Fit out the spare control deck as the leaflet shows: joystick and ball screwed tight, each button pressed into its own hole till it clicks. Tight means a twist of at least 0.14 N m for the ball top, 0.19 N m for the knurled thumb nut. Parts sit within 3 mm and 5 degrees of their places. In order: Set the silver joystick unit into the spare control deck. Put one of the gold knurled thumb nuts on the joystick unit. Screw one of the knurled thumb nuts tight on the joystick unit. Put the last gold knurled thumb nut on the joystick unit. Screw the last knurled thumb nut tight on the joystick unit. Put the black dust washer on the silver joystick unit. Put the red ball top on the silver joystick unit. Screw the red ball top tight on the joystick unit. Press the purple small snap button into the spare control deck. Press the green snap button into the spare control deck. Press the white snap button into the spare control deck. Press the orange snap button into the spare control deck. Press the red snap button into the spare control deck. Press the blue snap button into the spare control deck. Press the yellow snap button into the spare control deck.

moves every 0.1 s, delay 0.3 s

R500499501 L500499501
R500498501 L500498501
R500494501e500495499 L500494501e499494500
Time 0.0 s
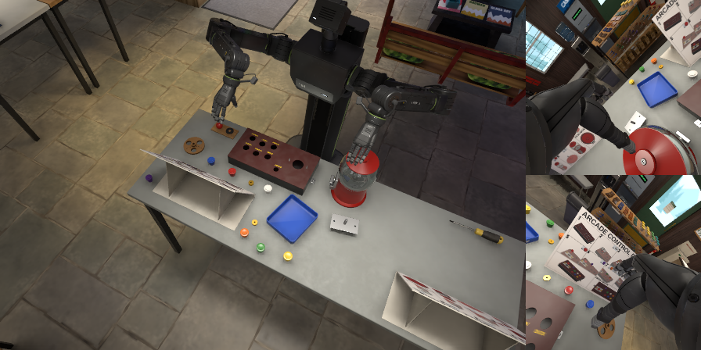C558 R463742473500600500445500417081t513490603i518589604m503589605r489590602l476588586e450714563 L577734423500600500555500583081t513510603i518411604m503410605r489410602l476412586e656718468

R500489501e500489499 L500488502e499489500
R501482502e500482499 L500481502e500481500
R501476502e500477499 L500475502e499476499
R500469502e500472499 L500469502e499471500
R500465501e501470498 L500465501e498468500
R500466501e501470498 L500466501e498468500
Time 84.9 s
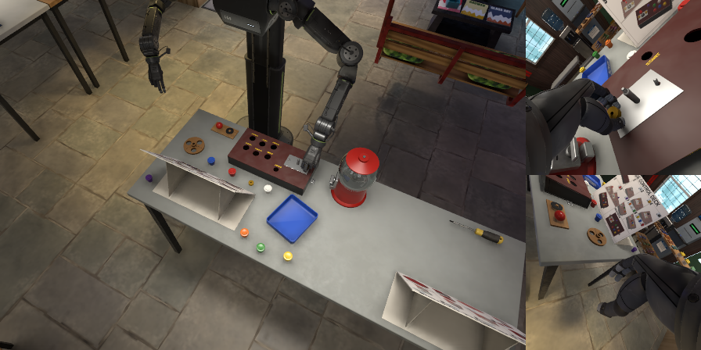C558 R373786558500600500521500402050t513508604i520571606m505571605r492534556l482533550e372726653 L545806455500600500552500585016t515475604i520447605m505444605r491466551l482467546e582716528

L501498500500561503500t496492498i499504499m500506498r500500499
L500498500500544503500t499498499i500501499m500502499r500500501
L500498500500519502500t500501500i500501500m500499500r500500501l500500501
L500498500500486501500t499501500i500499500
L500498501500460500500t498501500i500499500m500498500
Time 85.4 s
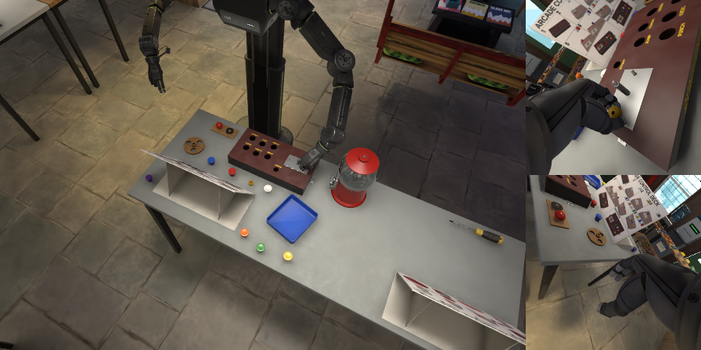C558 R373786559500600500521500402050t513508604i520571606m505571605r492534556l482533550e372726653 L546806455501600499593500537017t516475604i520446605m505445605r492467549l482466544e574727525

L500498502500448500500t498502500i499498500m500497500
L499497503500447501500t499503500i499498500m500497500e532470515
L499498503499450501500t500502500
L499498503499457502500
L498499503499464503500
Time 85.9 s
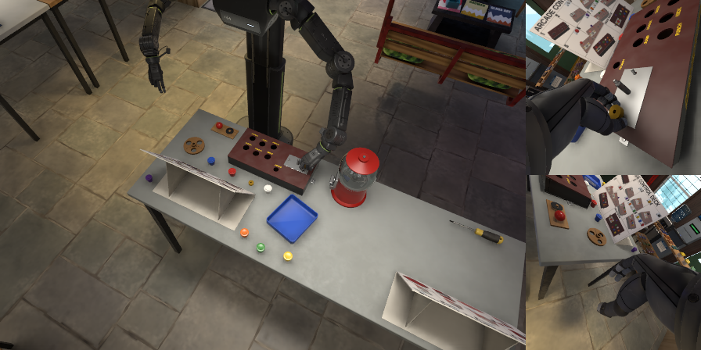C558 R374786559500600500521500402050t513508604i520571606m505571605r492534556l482533550e372726653 L546806455501600499588500547022t516478604i520443605m505443605r492467550l482466545e576726527

L497498503499468503500e506498507
L497498502499470502500
L498498501499463501500t499500500r500500502l500500501
L500498499498451500500t498501500i500499500r500500503
L502498498498439500500l500500501
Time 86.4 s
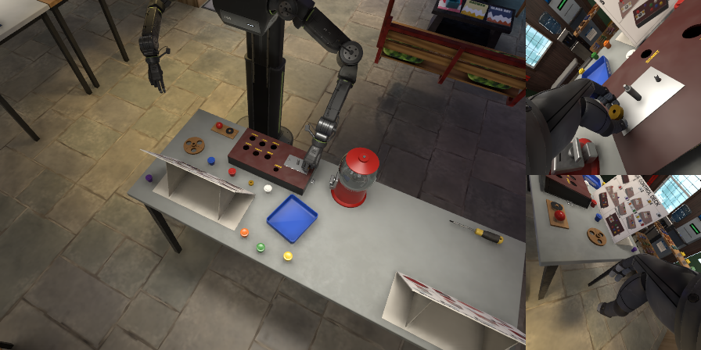C558 R373786558500600500521500402050t513508604i520571606m505571605r492534556l482533550e372726653 L546806455500600500549500587026t516479604i519441606m505441605r492466550l482466545e582716528

L504497498498432499500l500500501
L505497499498441499500t498498500i500503500r500500503l501502504
Lt498496499i500503499m500503499r500500502l501501503
L502499501499493499500t499491498i500505498m500505498r500499499l501501500
L501500501499526499500t499497500i500504500m500505500r500500501l500500501
